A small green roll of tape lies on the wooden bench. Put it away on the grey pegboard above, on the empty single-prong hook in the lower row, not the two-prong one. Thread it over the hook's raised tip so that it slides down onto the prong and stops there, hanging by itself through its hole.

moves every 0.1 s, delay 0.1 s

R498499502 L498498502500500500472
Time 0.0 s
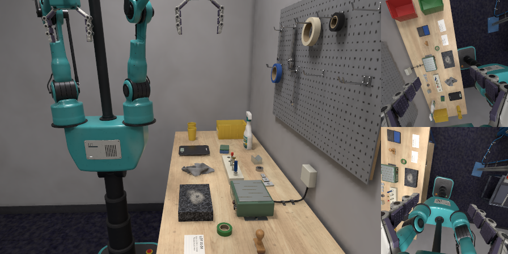C517 R397492477500600500400500499116e340457562 L507488470500600500400500499116e443458546

L499503501500499500500
L500510501500496500500
L503522500500493500500
R499498501 L505534500500489500500
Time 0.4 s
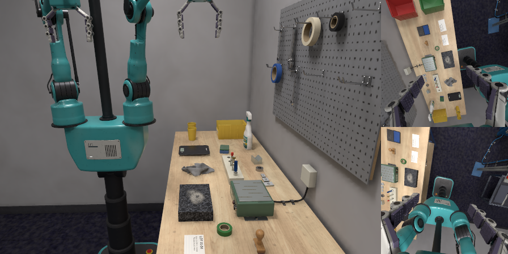C517 R397492477500600500400500499116e340456562 L508491470500600500400500496093e443458547

L507545499500486500500
L508553499500483500500
L509558498500481500500
R498499502 L509560498500481500500
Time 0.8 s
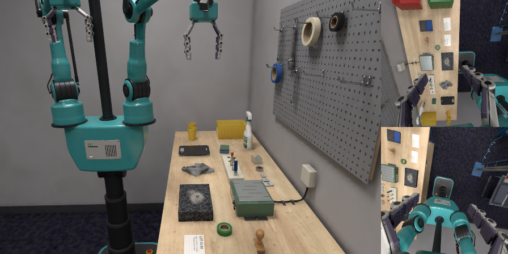C517 R397492477500600500400500499116e340456562 L511508469500600500403500478088e441458549

L510560498500481499500
L510560498500481499500
L510560498500481500500
L509560498500481500500
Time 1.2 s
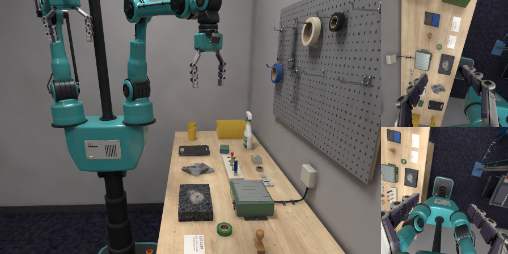C517 R397492477500600500400500499116e340457562 L515531467500600500411500455088e443458547

L510560498500481500500
L510560498499481500500
L510560498499481500500
L509560498500481500500
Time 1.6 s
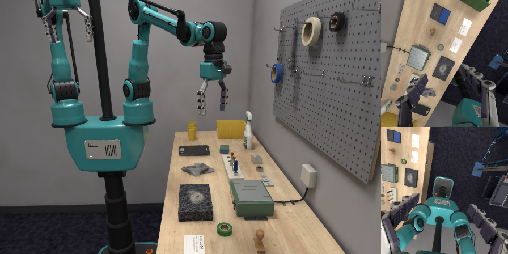C517 R397492477500600500400500498116e340457562 L519554466500600500424500435088e448460542

L509560498500481499500
L510560498500481499500
L510560498500481500500
L510560498500481500500
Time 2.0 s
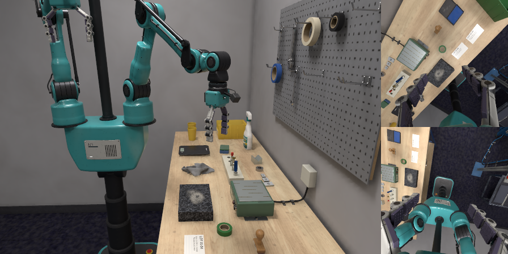C517 R397492477500600500400500499116e340457562 L523577465500600500442500418088e457465533

L509560498500482500500
L508560498500483500500
L507560498500484500500
L507560498500484500500
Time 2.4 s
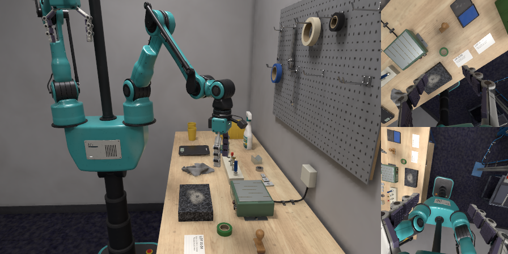C517 R397492477500600500400500498116e340457562 L527600464500600500462500407088e468474523

L506560499500485500500
L505560499500486500500
L504561500500487500500
L504561500500488500500
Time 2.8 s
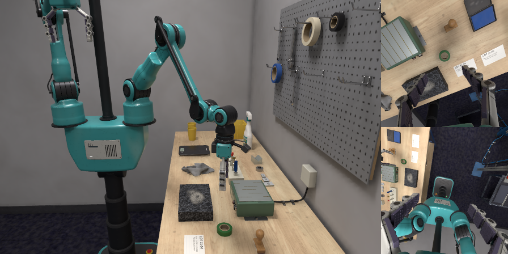C517 R397492477500600500400500499116e340457562 L529623463500600500480500402088e479487513

L503561500500489500500
L502561500500490500500
L501558500500492500500
L500553501500493500500
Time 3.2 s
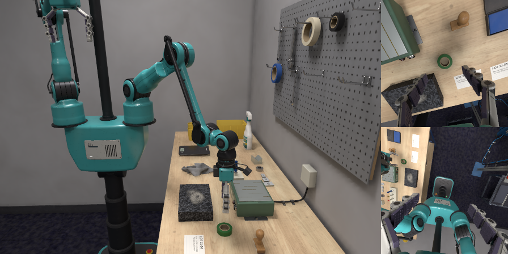C517 R397492477500600500400500499116e340457562 L531646462500600500494500400088e487505505

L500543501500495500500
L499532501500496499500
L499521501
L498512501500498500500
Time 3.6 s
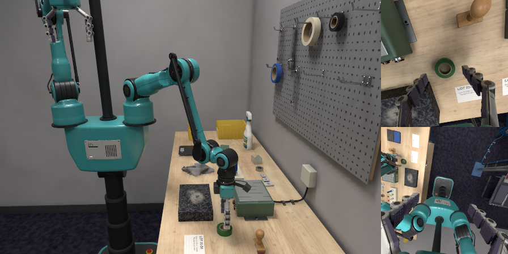C517 R397492477500600500400500499116e340457562 L531662462500600500500500400088e491520501

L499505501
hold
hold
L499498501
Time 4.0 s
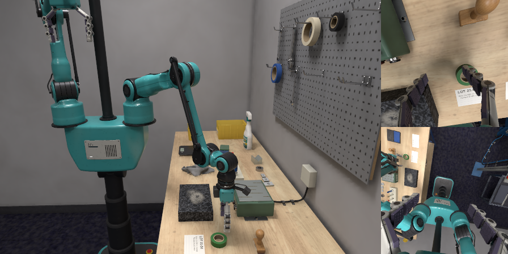C517 R397492477500600500400500499116e340457562 L531664462500600500502500400088e492523500

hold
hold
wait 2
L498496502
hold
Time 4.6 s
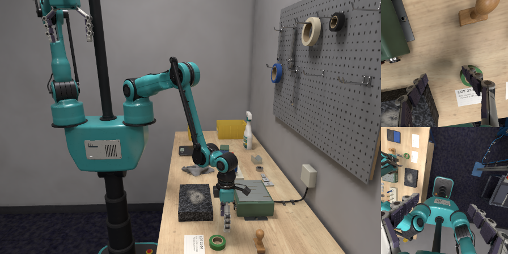C517 R397492477500600500400500499116e340457562 L531664462500600500502500400088e492523500

hold
hold
L495498493
L491499483
L484500472
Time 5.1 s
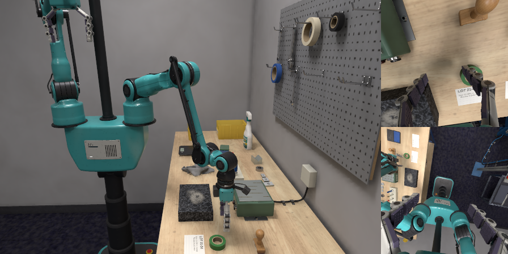C517 R397492477500600500400500499116e340457562 L530664462500600500502500400088e492523500

L480501464
L479505463
L482510466
L488514478
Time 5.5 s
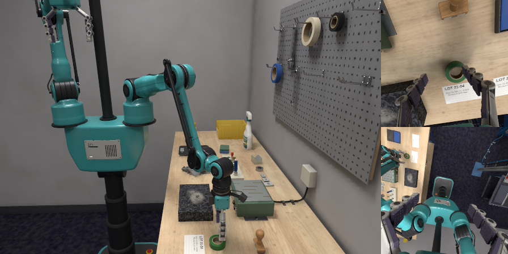C517 R397492477500600500400500498116e340457562 L524665450500600501502501400088e487526495

L494515490
L498510499
hold
hold
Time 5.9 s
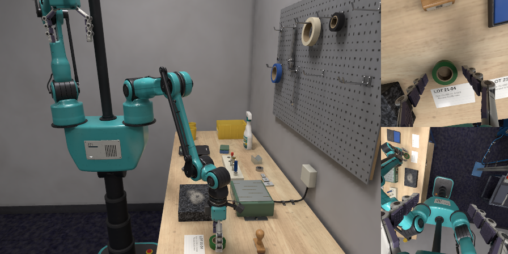C517 R397492477500600500400500498116e340457562 L521671444500600501502501400088e485532492

hold
hold
L499498501500500499464
hold
